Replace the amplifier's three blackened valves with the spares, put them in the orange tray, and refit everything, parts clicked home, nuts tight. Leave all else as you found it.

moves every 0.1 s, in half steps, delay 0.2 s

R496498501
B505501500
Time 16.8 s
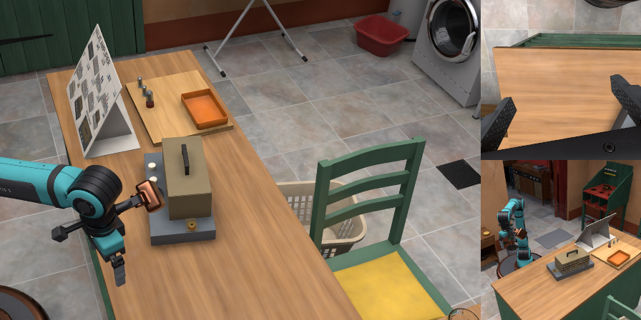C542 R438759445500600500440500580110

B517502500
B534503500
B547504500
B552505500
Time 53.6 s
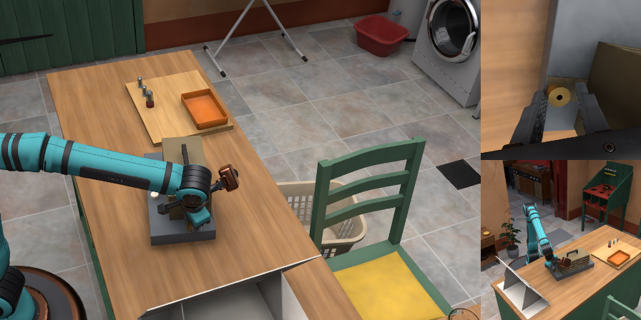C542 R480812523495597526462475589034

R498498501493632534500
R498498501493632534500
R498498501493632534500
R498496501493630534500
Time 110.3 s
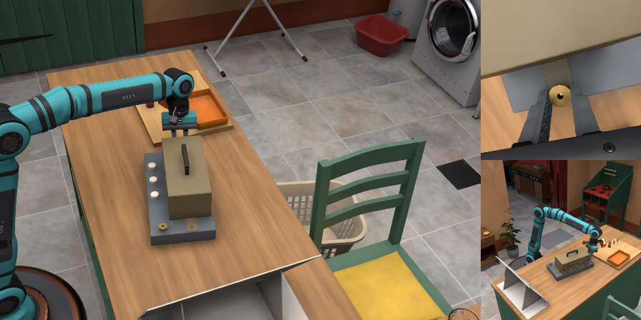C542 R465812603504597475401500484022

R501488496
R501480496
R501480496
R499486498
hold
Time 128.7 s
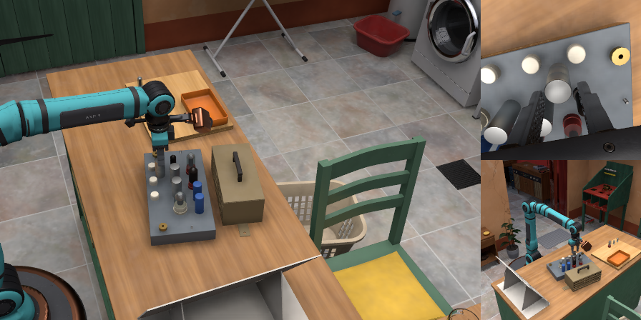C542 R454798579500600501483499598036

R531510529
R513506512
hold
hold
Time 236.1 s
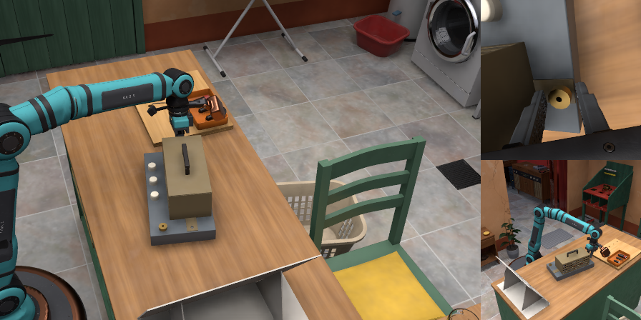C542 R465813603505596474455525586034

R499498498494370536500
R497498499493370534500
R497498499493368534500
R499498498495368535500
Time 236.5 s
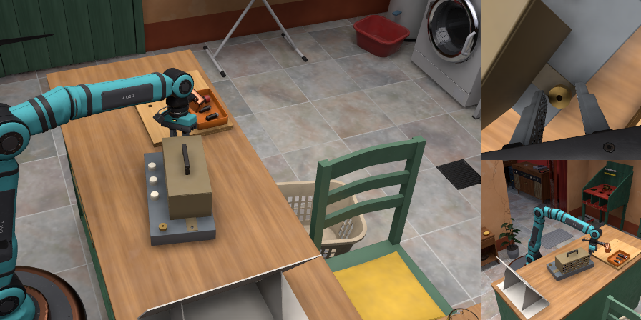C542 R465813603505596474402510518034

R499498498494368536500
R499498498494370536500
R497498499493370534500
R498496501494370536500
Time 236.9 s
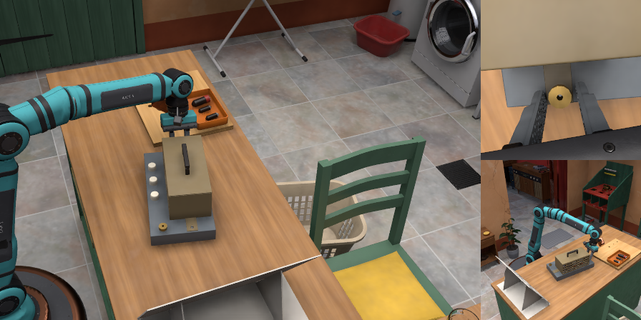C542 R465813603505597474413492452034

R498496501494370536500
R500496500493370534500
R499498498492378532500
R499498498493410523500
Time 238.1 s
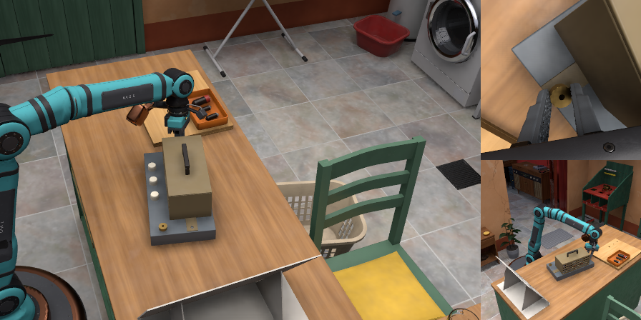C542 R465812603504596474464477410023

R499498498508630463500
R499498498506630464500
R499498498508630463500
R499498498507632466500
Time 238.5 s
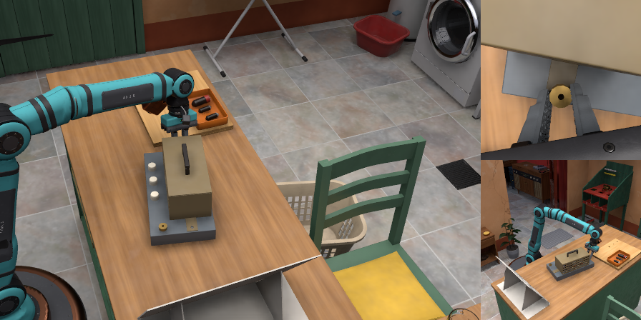C542 R465812603505596474405497471022

R499498498508632463500
R501498497508632461500
R501498496505630460500
R499498496506630462500
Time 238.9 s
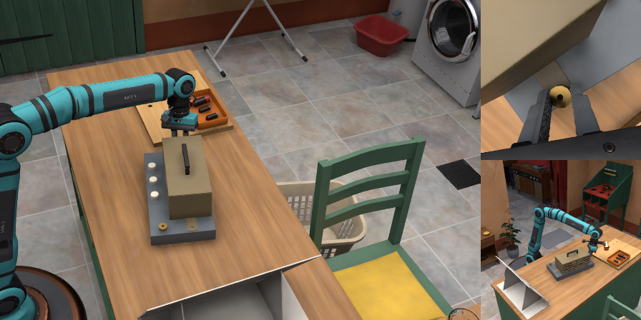C542 R465813603503597475408513538023

R499500496504630463500
R499500498504632463500
R499500498502632463500
R499500498505632465500
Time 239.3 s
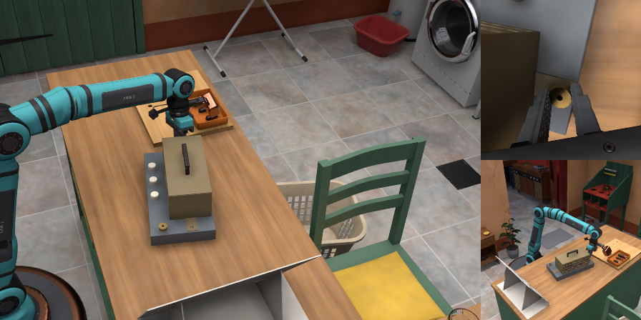C542 R465813603504597476465524590023

R499498498505630465500
R497498499503618467500
R497498499501580478500
hold
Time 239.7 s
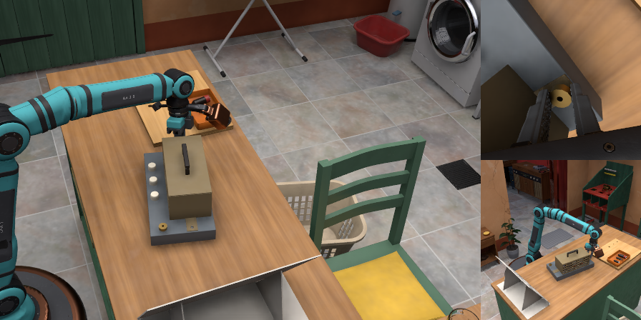C542 R465813603505597475549520585023

hold
hold
hold
R499498498501492502514
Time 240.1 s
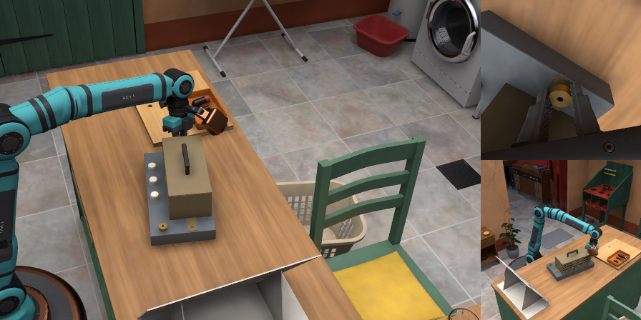C542 R465813603505597474557518580023

R499498498499480504511
R499498498496444514500
R499498498496408525500
R499498498494382532500
R499496498495372534500
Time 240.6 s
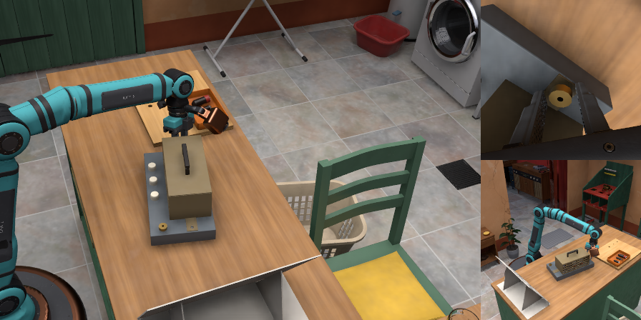C542 R465813603505597474540522589034

R499496498493368534500
R499496498493368534500
R499498498494368536500
R499498498495370535500
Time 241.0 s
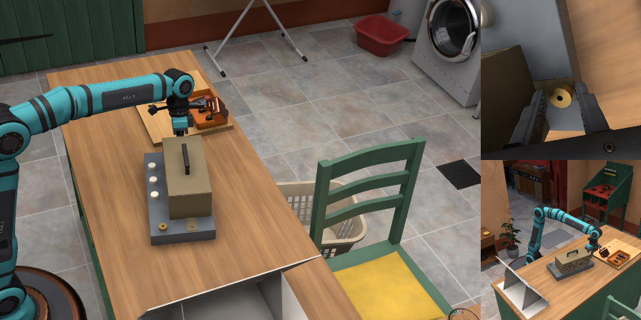C542 R465813603505596474455526586034

R497498499495370535500
R497498499495370535500
R497498499494368536500
R500496500494368536500
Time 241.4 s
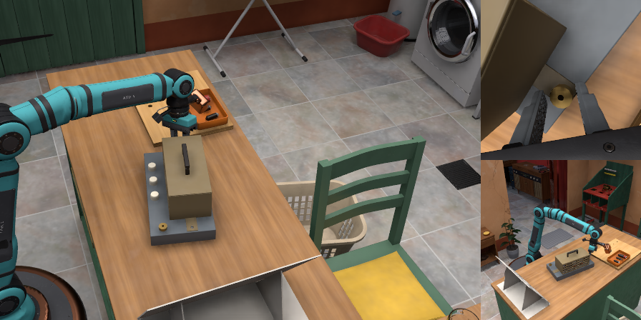C542 R465813603505597474405512528034

R500496500493368534500
R497496499493370534500
R497496499493370534500
R497496499494370536500
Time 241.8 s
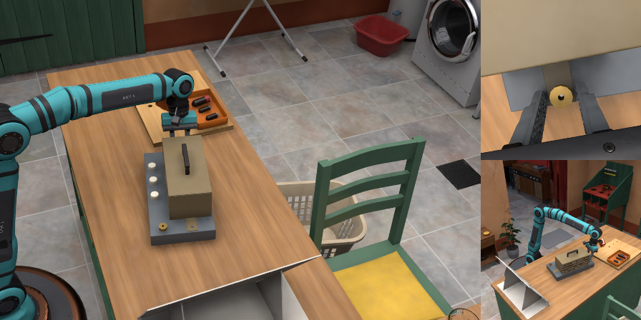C542 R465813603505597474413492452034

R499498498494370536500
R499498498494370536500
R499498498492378532500
R497498499493410523500
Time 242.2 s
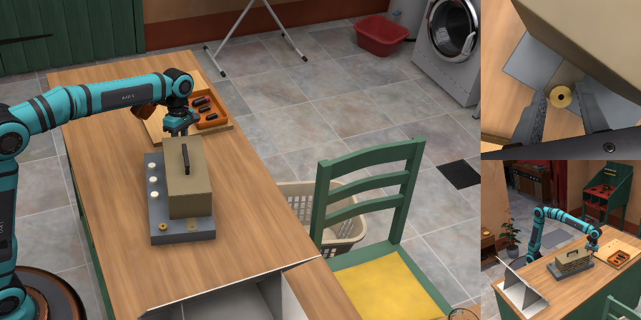C542 R465812603505597475474477406034

R497498499496450512485
R497498499499492503500
R497498499502526493500
R497498499504568482500
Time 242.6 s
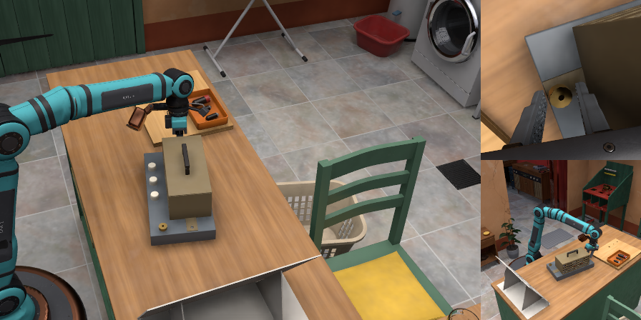C542 R465813603505597474514474405024

R497498499505602473500
R497498499506624468494
R499498498507630466500
R499498498507632466500
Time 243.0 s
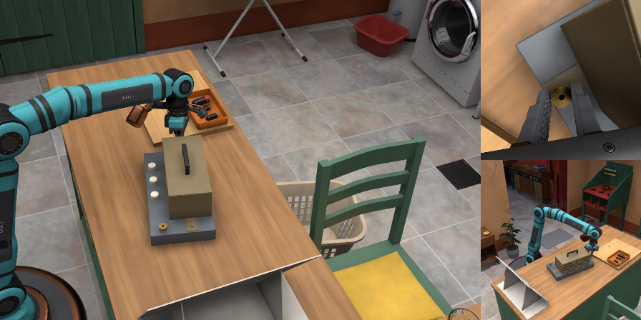C542 R465813603505597474464478409023

R497498499506630464500
R497498499506632464500
R499498498506630464500
R499498498509630465500
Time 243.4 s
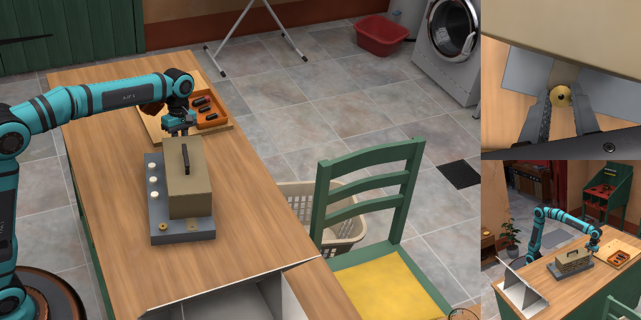C542 R465813603505596474408494462022

R499498496508630463500
R499498498508632461500
R497498499506632462500
R497498499504632463500
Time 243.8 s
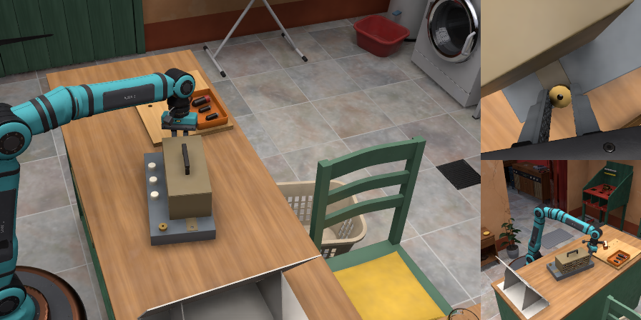C542 R465813603503597475405511528023

R497498499504630463500
R497498499504630463500
R497498499504630463500
R497498499505632465500
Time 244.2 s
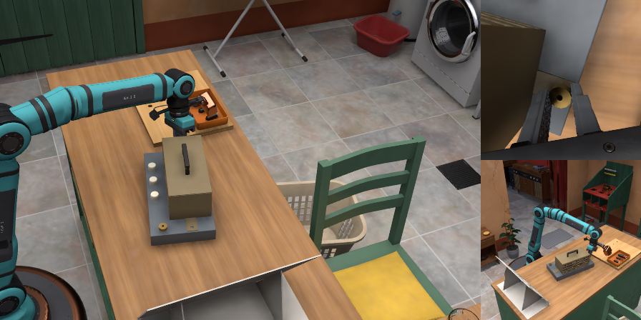C542 R465813603504597475465525590024

R497498499505632465500
R497498499504618469500
R497498499503580478500
hold
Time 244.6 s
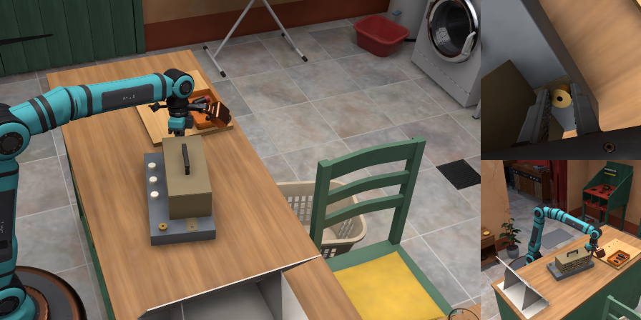C542 R465813603505597475542521588023

hold
hold
hold
R497498499499492503515
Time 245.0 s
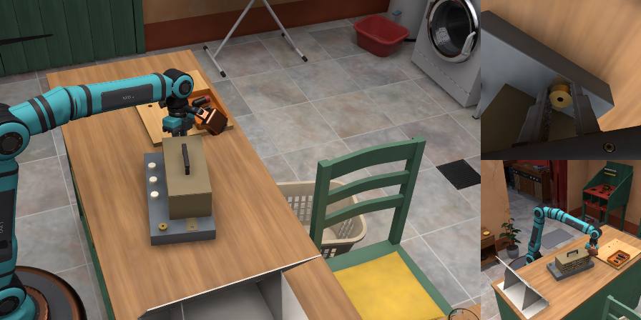C542 R465813603505597475558518580023

R497498499498478507511
R499498498497442516500
R499498498496408525500
R499496498494382532500
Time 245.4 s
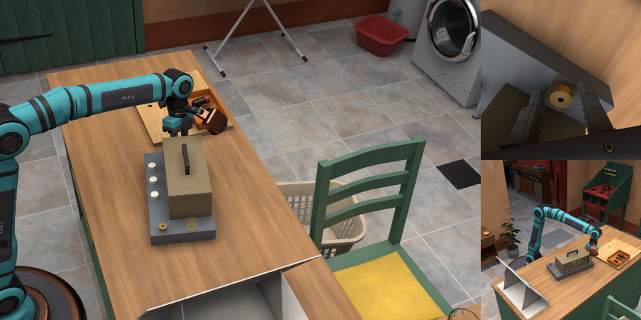C542 R465813603505597474547521586034

R497496499495372534500
R497498499495368534500
R497498499495368534500
R499498498493368534500
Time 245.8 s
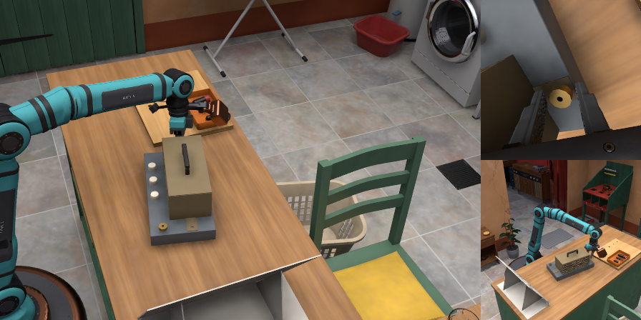C542 R465813603505597474484526595034

R500496500493370534500
R500496500494370536500
R499496498494370536500
R499498498494368536500
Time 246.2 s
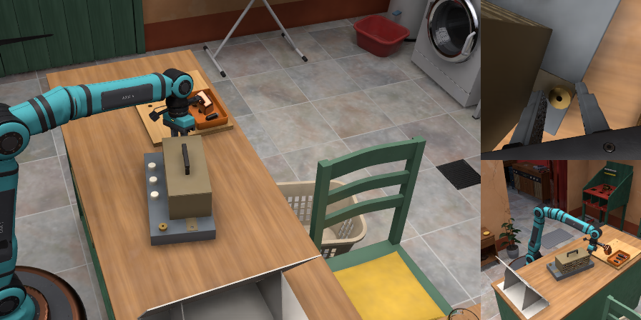C542 R465813603505596474413517546034

R499498498494368536500
R499498498494370536500
R499496496494370536500
R499498496494370536500
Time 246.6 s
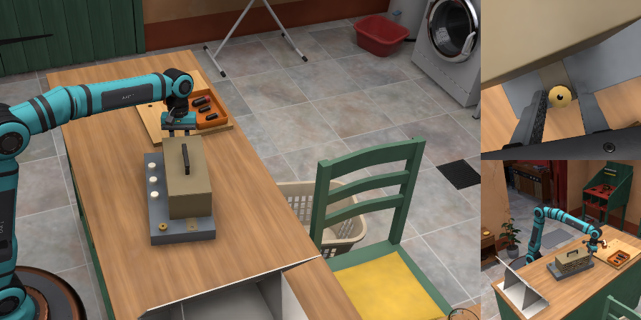C542 R465813603505596474405497470034

R499498498494370536500
R499498498493370534500
R500498500493370534500
R499498498494378532500
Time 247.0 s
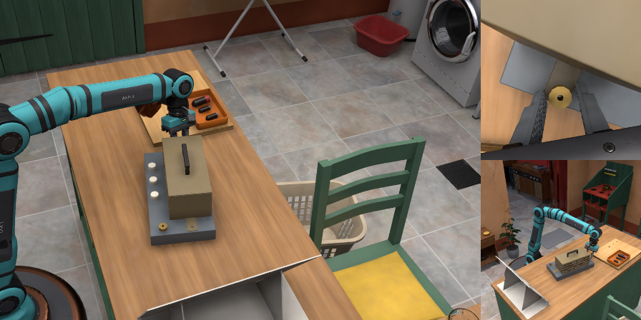C542 R465813603505597474455479413034

R498498501496410525500
R497498499496450514485
R497498499499492503500
R497498499500526494500
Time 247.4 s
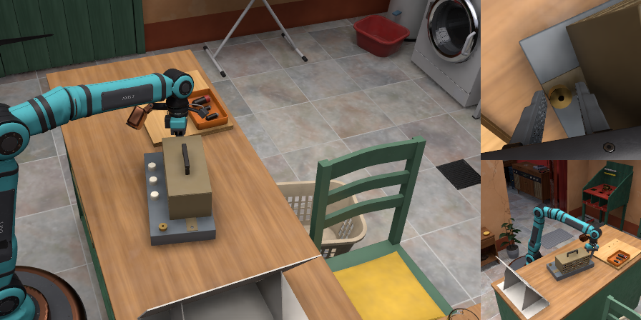C542 R465813603505597475511475404034

R499498498502568482500
R497498497503602473500
R499498496505624466494
R499498496506630464500
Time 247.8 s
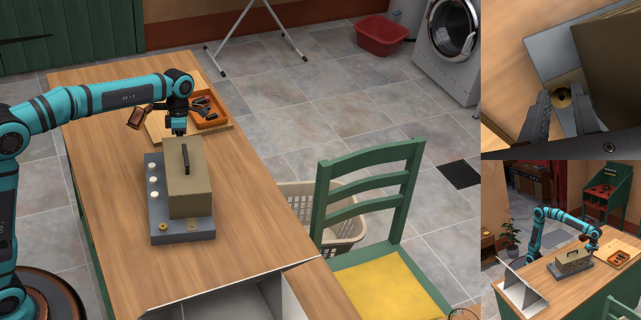C542 R465813603504597474492475404024

R499498496506630464500
R499498496507630466500
R499498496509632465500
R499498498508632463500
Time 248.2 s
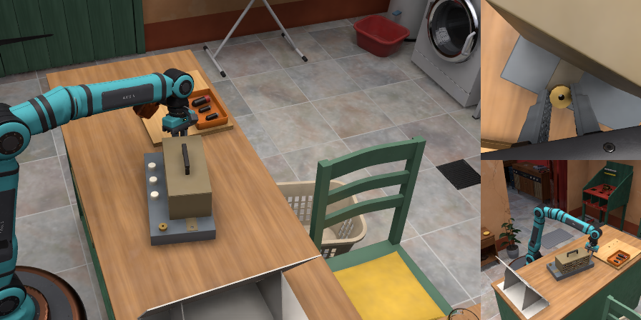C542 R465813603505596474418489444023

R499498498506632464500
R497498499506632464500
R499498498506632462500
R499496498506630462500
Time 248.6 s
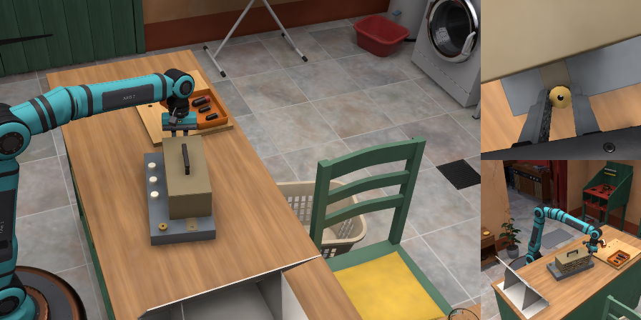C542 R465813603503597474402508519023

R499498498506630462500
R499498498504630463500
R499498498504632463500
R499498498504632463500
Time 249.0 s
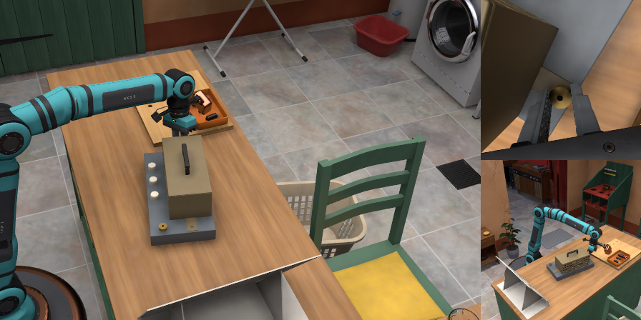C542 R465813603504597475447523582023

R499498498504632463500
R499498498505630465500
R499498496504618469500
R499498496503580478500
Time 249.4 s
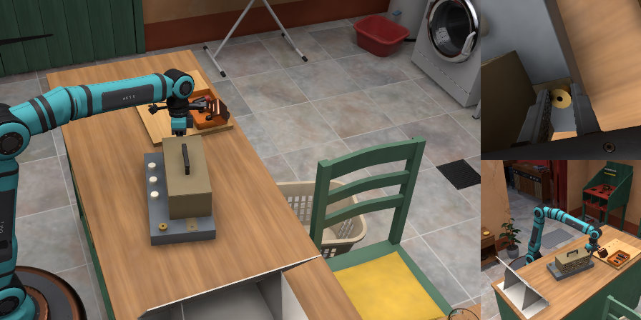C542 R465813603505597475524523594023

R499498496500540489500
hold
hold
hold
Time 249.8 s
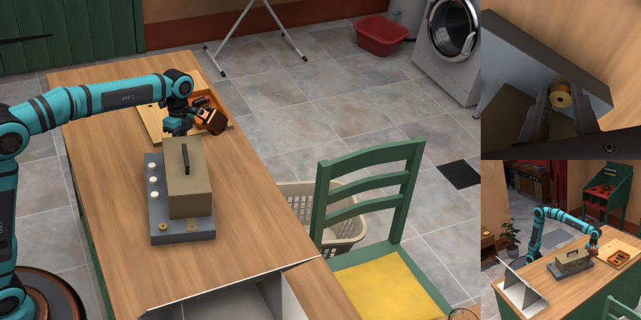C542 R465813603505597475558518580023

R499498496499492503514
R499498496498478505511
R499498498495442515500
R500498500494406525500
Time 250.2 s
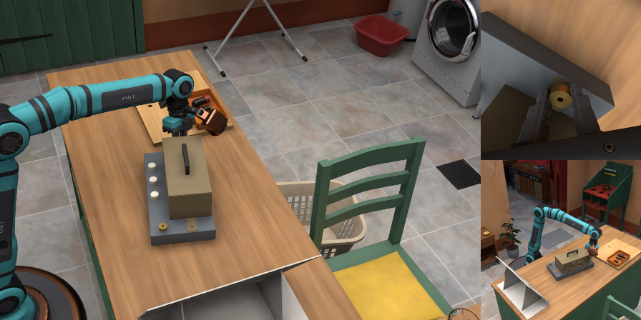C542 R465813603505597475556518581036

R500496500494380532500
R499496498495372534500
R497496499495370534500
R497498499493370534500
